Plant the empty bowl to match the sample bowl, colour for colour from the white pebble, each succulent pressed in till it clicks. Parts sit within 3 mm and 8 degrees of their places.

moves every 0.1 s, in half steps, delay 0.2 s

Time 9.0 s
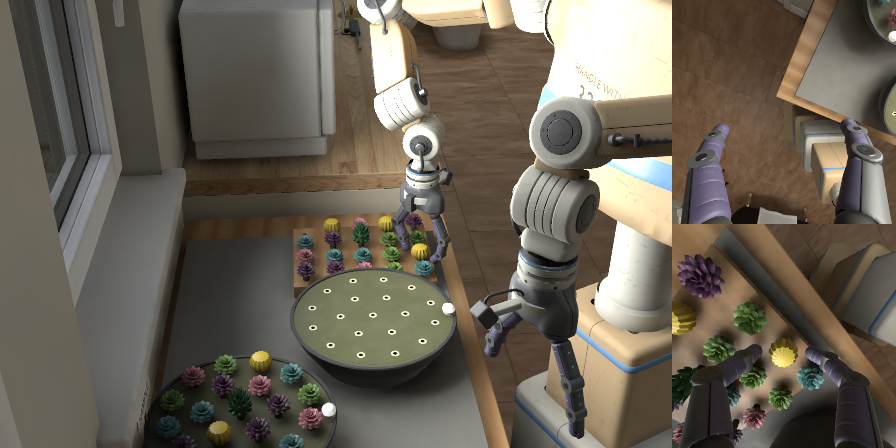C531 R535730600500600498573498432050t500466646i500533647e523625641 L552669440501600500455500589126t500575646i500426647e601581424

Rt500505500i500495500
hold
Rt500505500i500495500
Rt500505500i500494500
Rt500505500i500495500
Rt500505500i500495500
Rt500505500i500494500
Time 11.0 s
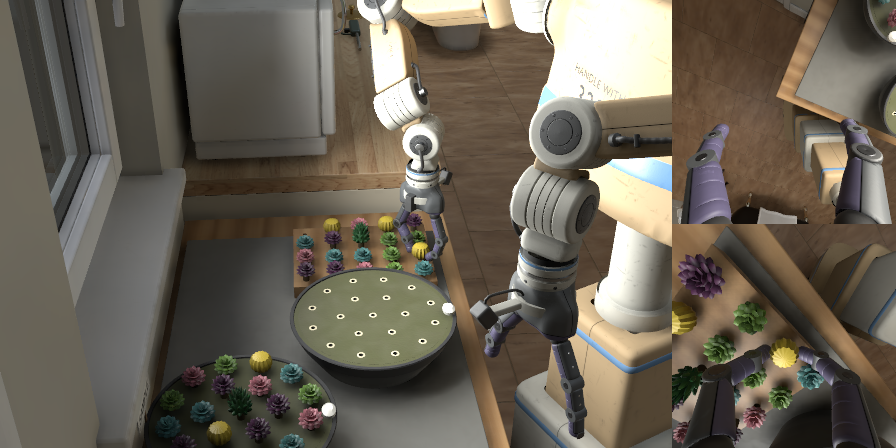C531 R534728601500600498573498432027t500478646i500522646e523623642 L552669440501600500455500589126t500575646i500426647e601581424

R501422492501496498500
R497414484501492498500
R488422465502490501500e467458464
R478436445502488501500
R471460428503486499500
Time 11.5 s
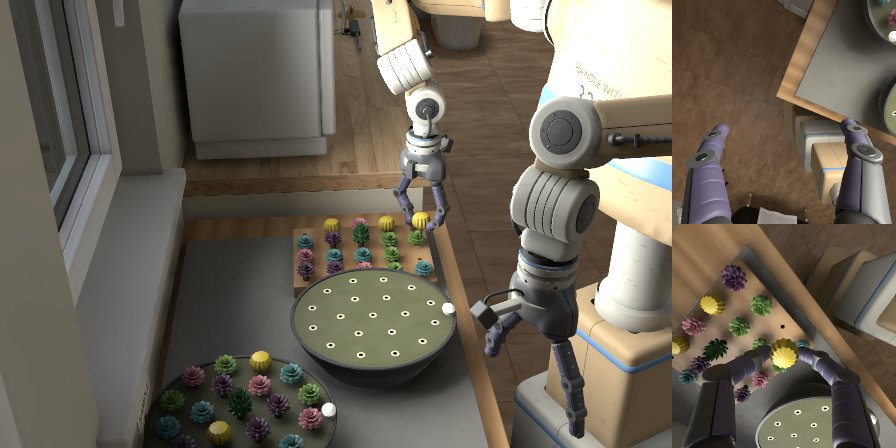C531 R534708598500600497576498435027t500478646i500522646e521614641 L552669440501600500455500589126t500575646i500426647e601581424

R466482416503484499500
R464492409500484500500e457482404
R466494411500484500500e467476405
R466496411500484500500e476482410
R466496411497482501500
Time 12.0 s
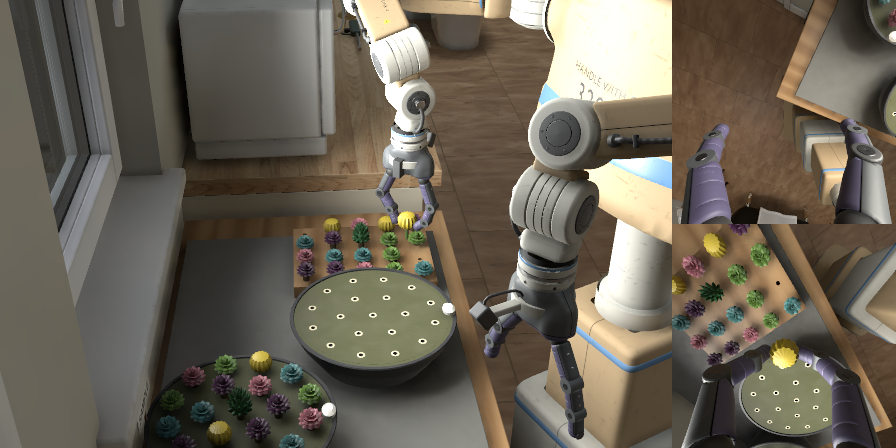C531 R524701576500600499584499446027t500478646i500522646e509608617 L552669439501600500455500589126t500575646i500426647e601581424

R465496413497482501500
R465496413499484502500
R465496413499486502500
R465496413497486501500
R468496418499488502500
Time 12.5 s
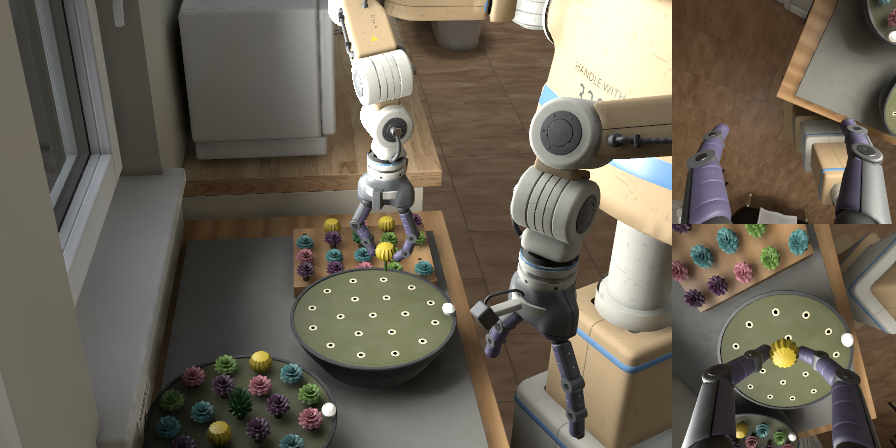C531 R513701551501600499592499460027t500478646i500522646e507607594 L552669439501600500455500589126t500575646i500426647e601581424

R470498423499490502500
R476506438499492502500
R483514455
R490520478497498501500
R497522497
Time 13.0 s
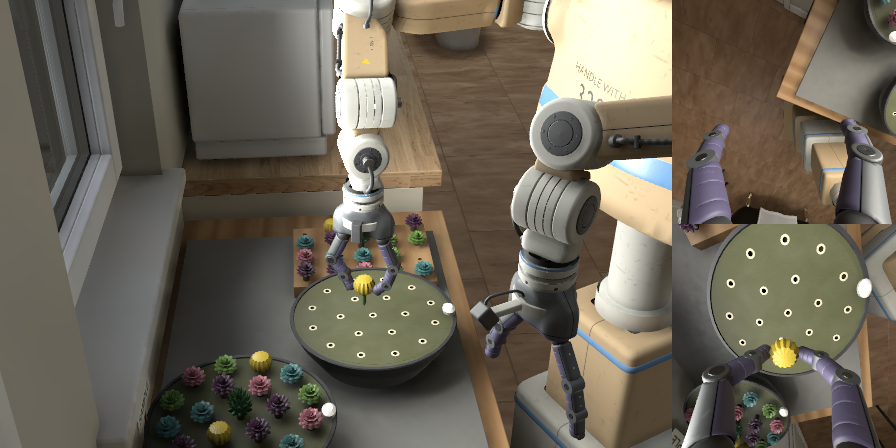C531 R505702530501600500595499469027t500478646i500522646e511608575 L552669439501600500455500589126t500575646i500426647e601581424

R501514504
hold
hold
hold
hold
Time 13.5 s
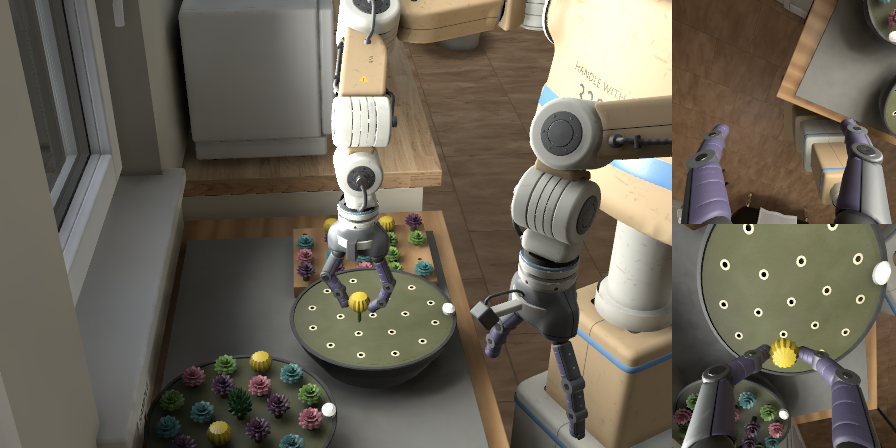C531 R504706529501600498595499470027t500478646i500522646e511611575 L552669439501600500455500589126t500575646i500426647e601581424

hold
hold
R501498504
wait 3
R504506501
R504514501
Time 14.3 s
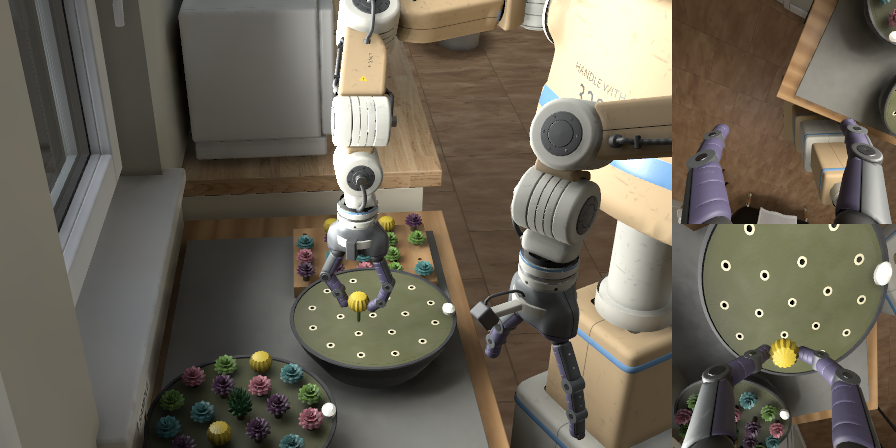C531 R504706529501600498595499470027t500478646i500522646e511611575 L552669439501600500455500589126t500575646i500426647e601581424

R501520503
R501524503
R501524503e504512487
R501518503
R501508503
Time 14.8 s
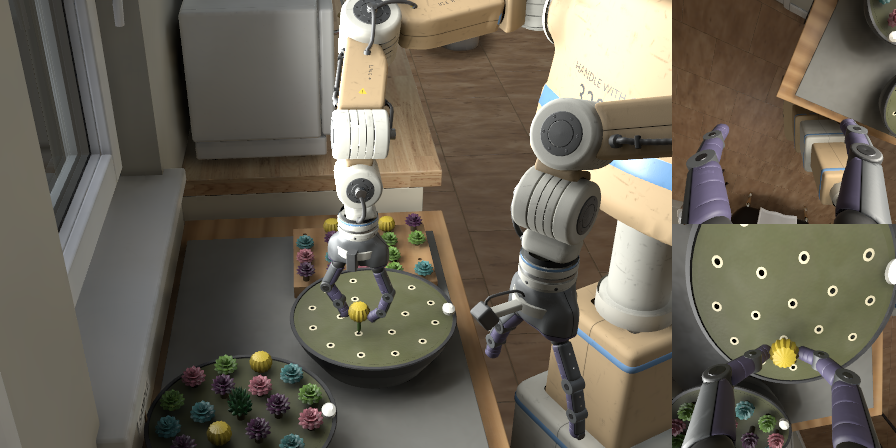C531 R504712529501600499595499470027t500478646i500522646e512614574 L552669439501600500455500589126t500575646i500426647e601581424

hold
hold
hold
R501500503
R502504501
R504508501
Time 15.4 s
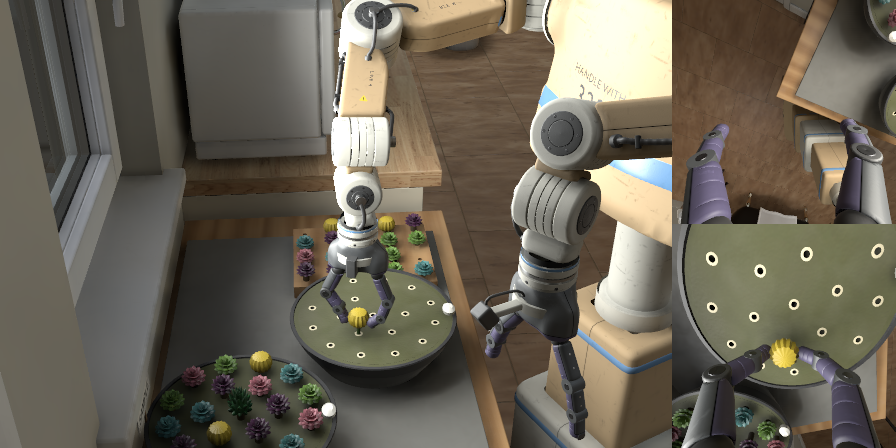C531 R504714529501600498595499470027t500478646i500522646e512615573 L552669439501600500455500589126t500575646i500426647e601581424

R503508503
R501506503
R502506501
hold
hold
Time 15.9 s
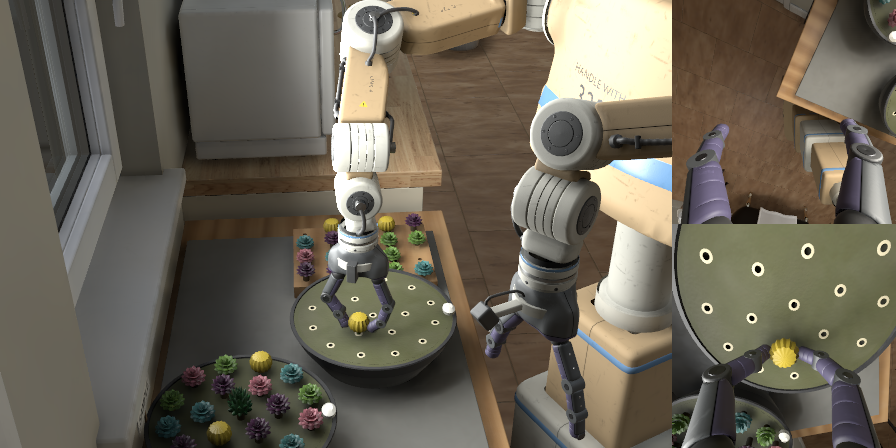C531 R504716529501600498595499470027t500478646i500522646e512617573 L552669439501600500455500589126t500575646i500426647e601581424

R501498503
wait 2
R501500503
R501502503
R501504503
R501506503
hold
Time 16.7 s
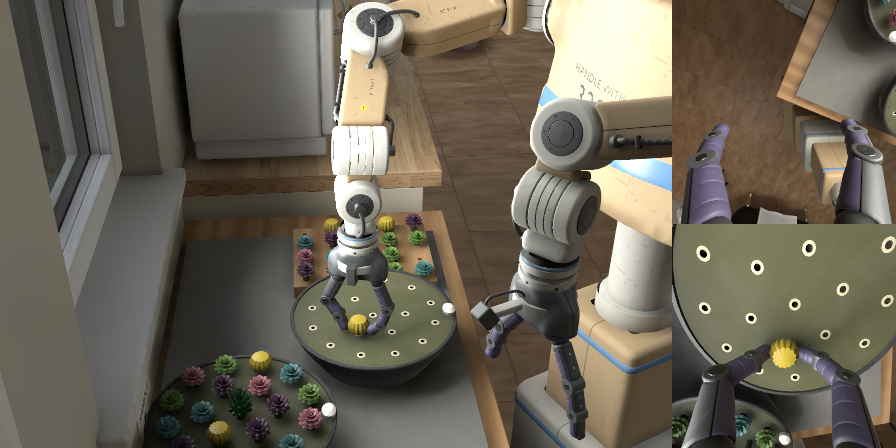C531 R504717529501600498595499470027t500478645i500522646e512617572 L552669439501600500455500589126t500575646i500426647e601581424

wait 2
R504506501
R504508501
hold
R504510501
hold
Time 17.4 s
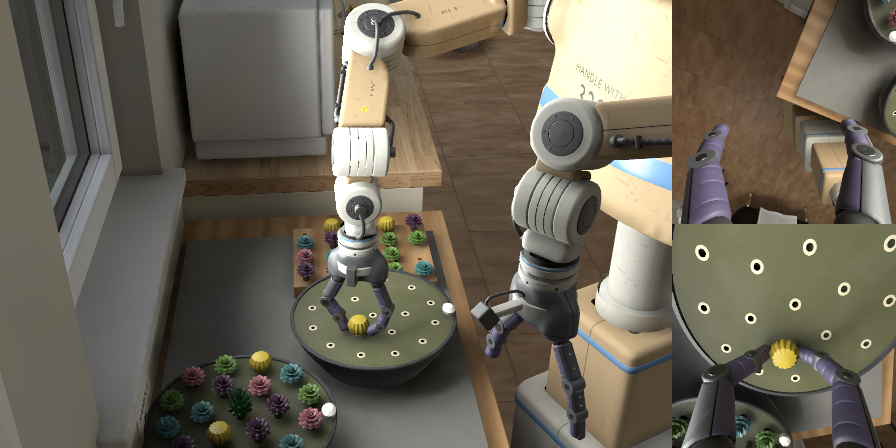C531 R503718529500600498595499470026t500479645i500522646e513618572 L552669439501600500455500589126t500575646i500426647e601581424

R503504503500500500500
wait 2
R503500503t500516494i500477491
R503498503t500512496i500481494
R503494503t500510497i500484496
R504490501t500509498i500487497
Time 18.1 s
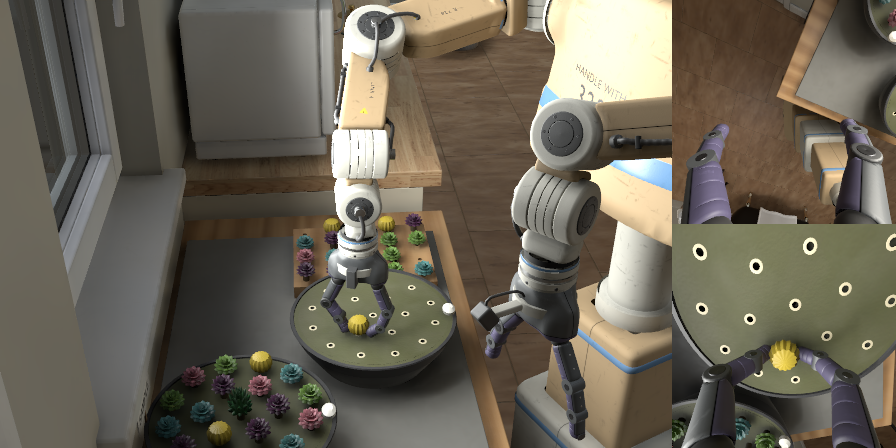C531 R504718529501600499595499470025t500479645i500521645e513618572 L552669439501600500455500589126t500575646i500426647e601581424

R504488501t500508498i500488497
R501486503t500508498i500490497
R501488503t500508498i500491497
Ri500495499
Rt500502500
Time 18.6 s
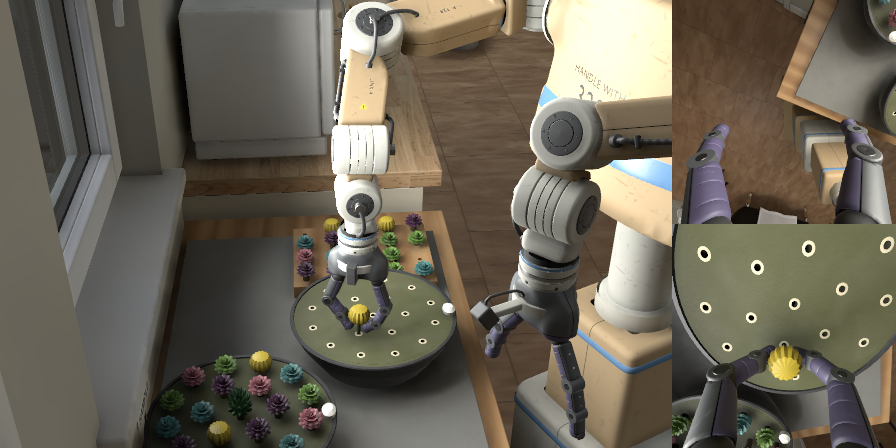C531 R504716529501600498595499470010t500486644i500512644e512617573 L552669439500600500455500589126t500575646i500426647e601581424

hold
Rt500502500i500498500
hold
Rt500500502i500502503
Rt500500502i500502503
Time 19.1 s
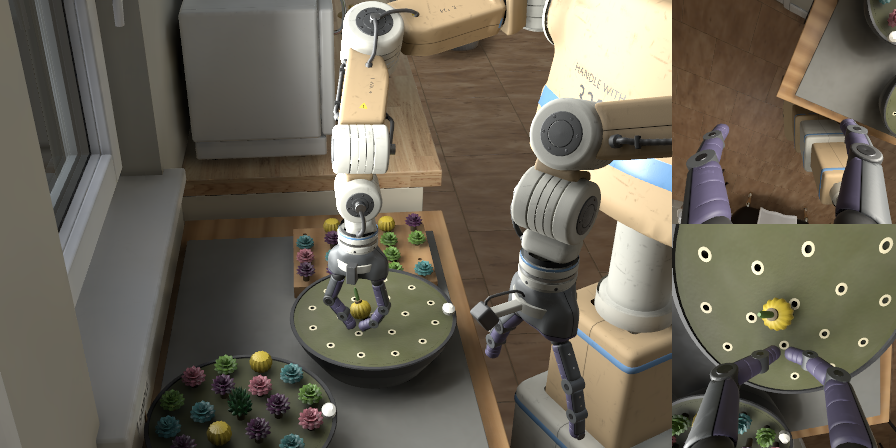C531 R504716529501600499595499470003t500489644i500508643e512617572 L552669439501600500455500589126t500575646i500426647e601581424

Rt500501502i500500503
Rt500504501i500497501
Rt500505500i500495500
Rt500506500i500495500
Rt500503499i500495498
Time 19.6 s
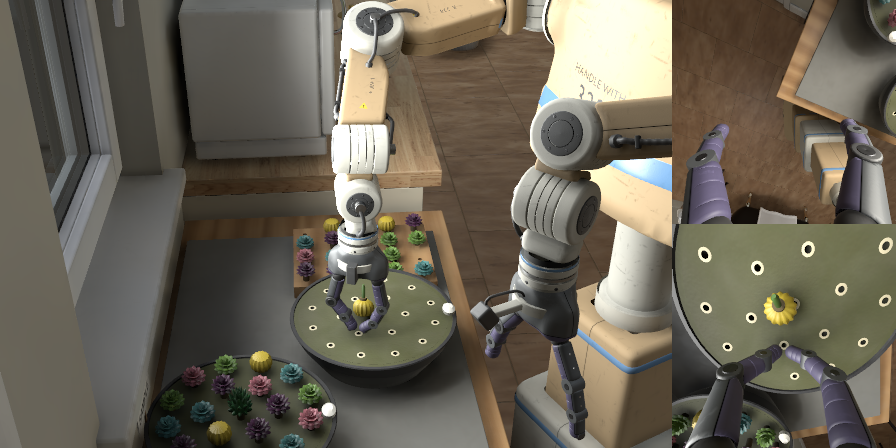C531 R504716529501600499595499470000t500492646i500508647e512617572 L552669439501600500455500589126t500575646i500426647e601581424

Rt500506497i500490496
Rt500507497i500489495
Ri500490496
hold
hold
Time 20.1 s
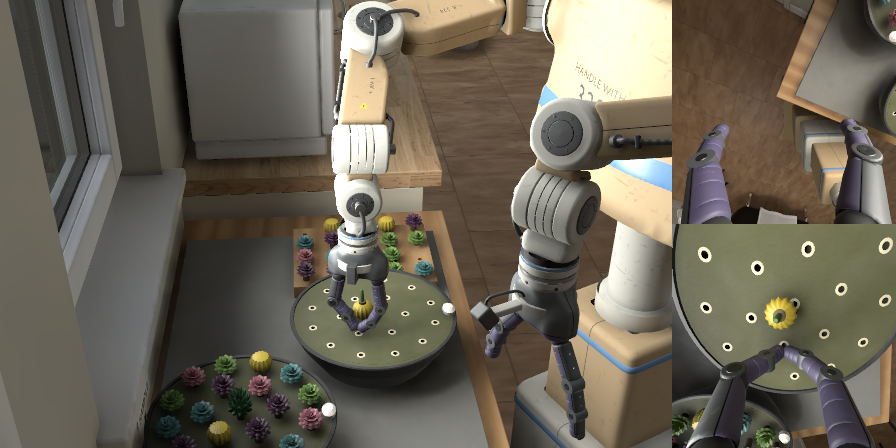C531 R504716529501600499595499470000t500494646i500506647e512617572 L552669439501600500455500589126t500575646i500426647e601581424

hold
hold
R503484503t500503498i500494497
R503468505t500491500i500507500
R501456509498498499500t500478500i500522500
R504450514494496500500t500480500i500526500
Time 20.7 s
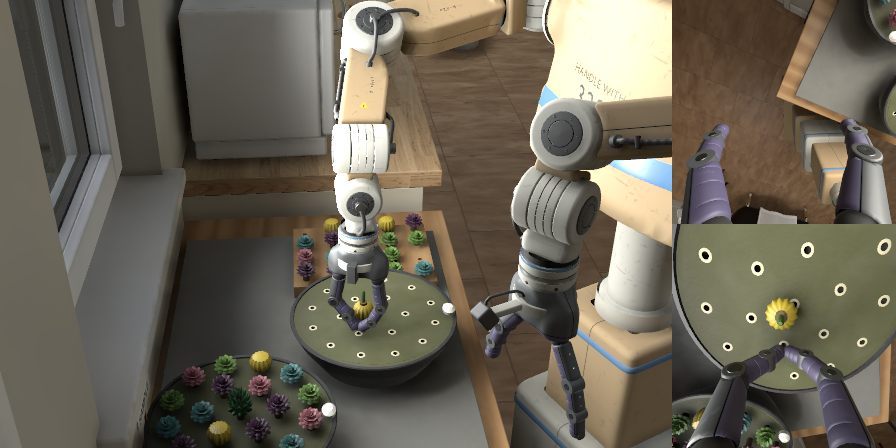C531 R504714529501600499595499470000t500493646i500506647e512615574 L552669439501600500455500589126t500575646i500426647e601581424

R505450525484494503500t500482500
R507454532473492504500
R508466534467492504500
R509478532465492503500i500502500
R507490530467492504500
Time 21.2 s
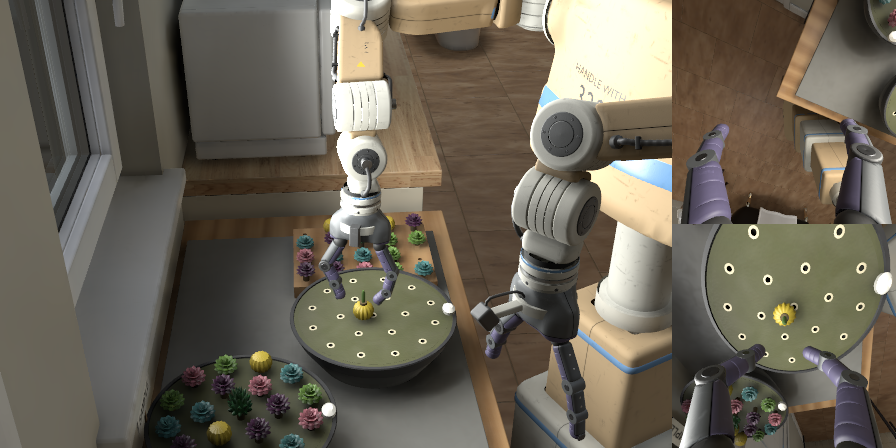C531 R504702534498599484597498475047t500468646i500532647e507609595 L552669439501600500455500589126t500575646i500426647e601581424

R507496530465492505500
R508504528464492507500
R508512528464492507500
R506520527467494506500
R505528525468494507500
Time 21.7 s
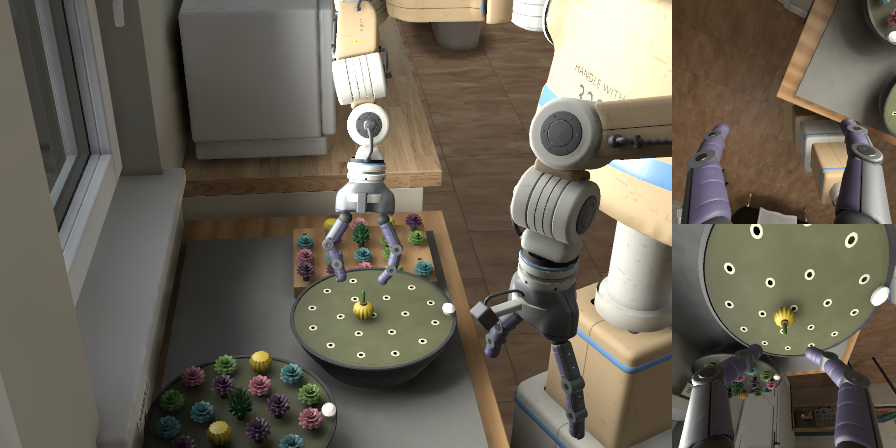C531 R506702541495586450599497484049t500467646i500533647e512616624 L552669439501600500455500589126t500575646i500426647e601581424

R505536518475496507500e528532543
R504538514482498505500e519528521
R504532508489498503500e509524505
R503526503
R504512501497500501500
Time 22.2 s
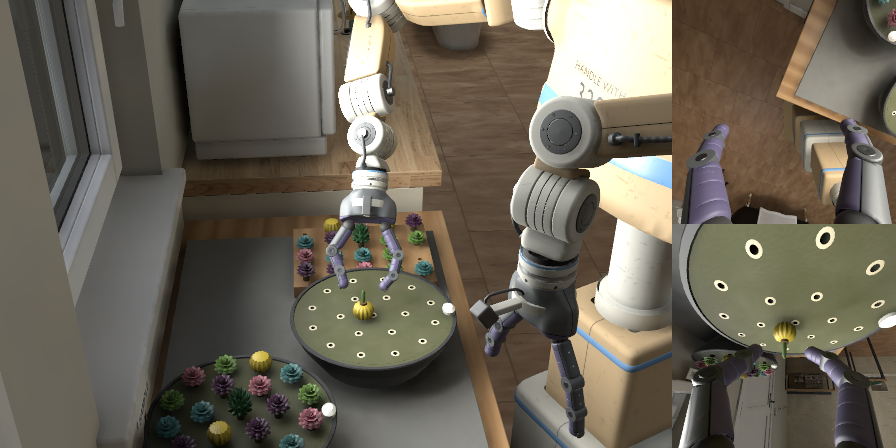C531 R506711546493574434599499488049t500467646i500533647e519624635 L552669440501600500455500589126t500575646i500426647e601581424

hold
R504498499
hold
hold
hold
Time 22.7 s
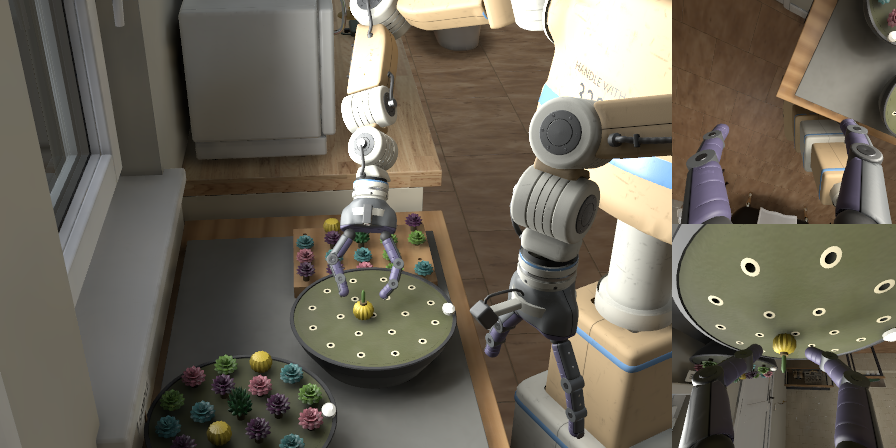C531 R506713546493574433599499488049t500467646i500533647e519625635 L552669440501600500455500589126t500575646i500426647e601581424

hold
hold
R503498497
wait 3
R502502494
R502508488
R501512484
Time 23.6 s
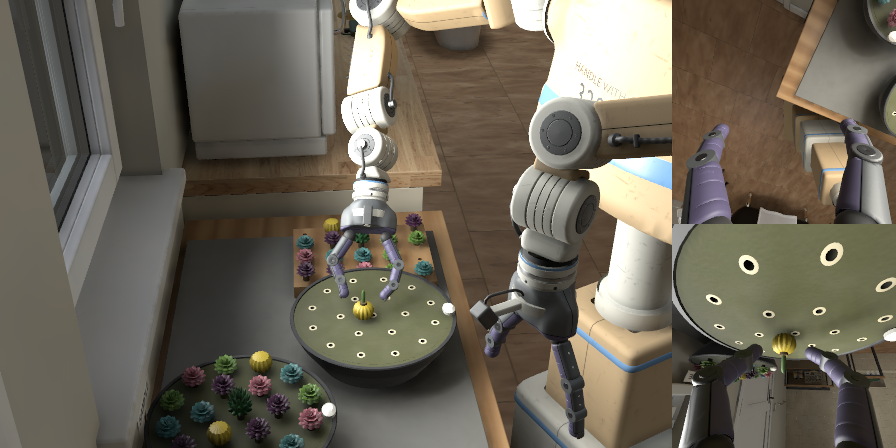C531 R506714545493574433599499488049t500467646i500533647e519626634 L552669440501600500455500589126t500575646i500426647e601581424

R502514482
R503514484
R502512486
hold
hold
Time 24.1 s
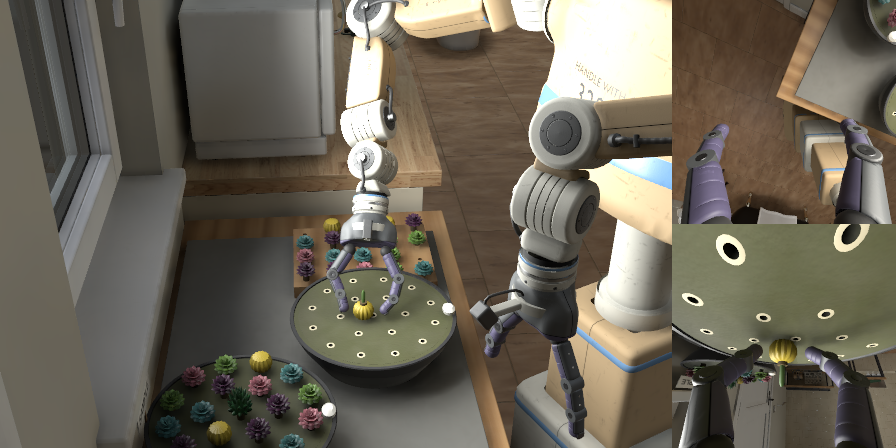C531 R506718540493574433599499488049t500467646i500533647e517629630 L552669439501600500455500589126t500575646i500426647e601581424

hold
R503498499t500506500i500495500
hold
R503498499t500506500i500495500
Rt500506500i500495500
Rt500506500i500495500
